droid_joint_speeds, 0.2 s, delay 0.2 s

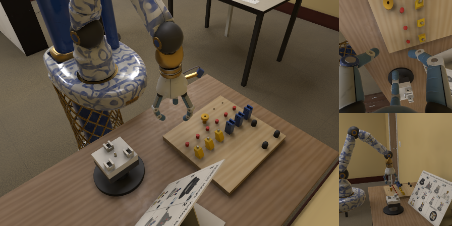R joints -12 16 -7 117 6 44 47, 456 50 147, 4 4 -100, 69 -72 0, 69, tips 0 -49 147, 35 20 147, -34 19 147. Torso joints 571. Base. Camera 873 -322 704, -54 45 -71, 66 75 -2

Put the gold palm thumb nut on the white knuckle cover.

[-0.25, 0.48, 0.33, -0.41, -0.27, 0.03, -0.57, 0.69, 0.000, 0.033, 0.000, -0.010, -0.007, 0.000, 0.004, -0.006, 0.000, 0.000, 0.000, 0.000, 0.00]
